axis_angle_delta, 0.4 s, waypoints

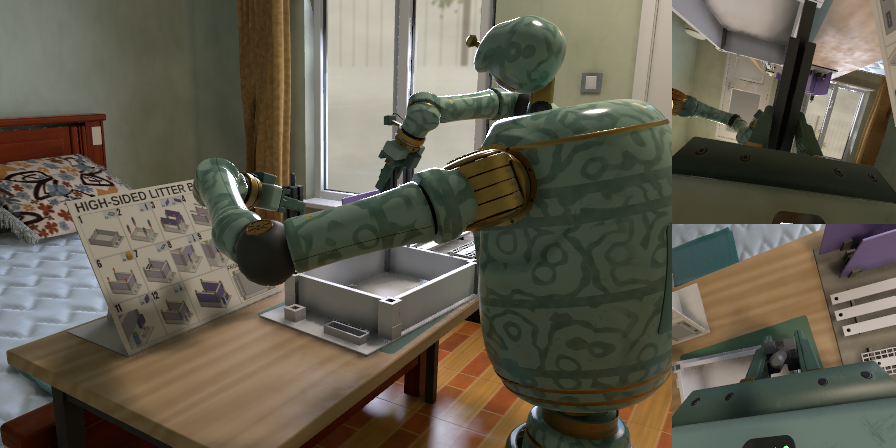R 568 -197 1007, 50 -1 -87, -2 -100 0, 30. L 566 138 1008, -2 -94 -33, 100 -2 0, 29. Base. Camera -289 1038 1265, 62 -75 -23, -77 -64 0

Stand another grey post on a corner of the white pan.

right position: 0.1 0.1 -0.8; rotation: -0.62 0.78 -0.07 0.2; gripper: 0.0
left position: 0.0 -0.1 -0.9; rotation: 0.66 0.54 0.52 0.1; gripper: 0.0
base: 0.0 0.0 0.0
